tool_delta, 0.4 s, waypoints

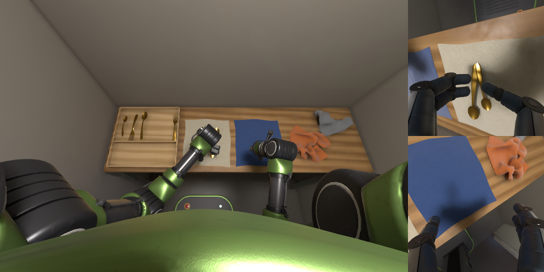R 290 776 258, 42 89 16, 85 -33 -40, 126, tips 0 -75 146, 12 74 147, -12 74 147. L 33 874 301, 34 94 0, -92 33 22, 16, tips 0 17 130, 12 -16 130, -12 -16 130. Base. Head 0 66. Camera 916, 0 91 41, 100 0 0

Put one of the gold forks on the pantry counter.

R500500500500500500500i500500500m500500500 L493546475490501495555t500530515i500469516m500469516 B500500500 E500500
